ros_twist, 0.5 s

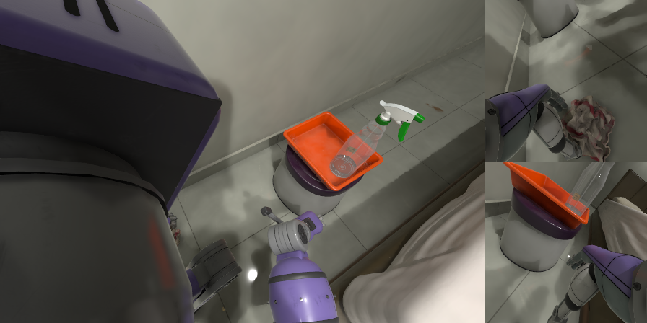R 472 95 229, 0 0 -100, 100 0 0, 96, tips 15 -12 123, 21 106 124, 4 106 125, -13 107 122. L 44 374 48, -24 1 -97, -96 -15 24, 76, tips 15 -1 124, 21 -92 125, 4 -92 126, -12 -92 122. Head 60 58. Camera 242 60 870, 27 46 -85, 87 -50 0

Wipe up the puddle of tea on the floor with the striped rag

right_twist: {linear: {x: 0.000, y: 0.000, z: 0.000}, angular: {x: 0.00, y: 0.00, z: 0.00}}
right_gripper: {position: 0.096}
right_thumb: {thumb_x: 0.000, thumb_y: 0.000, thumb_z: 0.000}
right_index: {index_x: 0.000, index_y: 0.000, index_z: 0.000}
right_middle: {middle_x: 0.000, middle_y: 0.000, middle_z: 0.000}
right_ring: {ring_x: 0.000, ring_y: 0.000, ring_z: 0.000}
left_twist: {linear: {x: 0.001, y: 0.001, z: 0.186}, angular: {x: 0.00, y: 0.00, z: 0.00}}
left_gripper: {position: 0.076}
left_thumb: {thumb_x: 0.000, thumb_y: 0.000, thumb_z: 0.000}
left_index: {index_x: 0.000, index_y: 0.000, index_z: 0.000}
left_middle: {middle_x: 0.000, middle_y: 0.000, middle_z: 0.000}
left_ring: {ring_x: 0.000, ring_y: 0.000, ring_z: 0.000}
head: {pan: 0.00, tilt: 0.00}
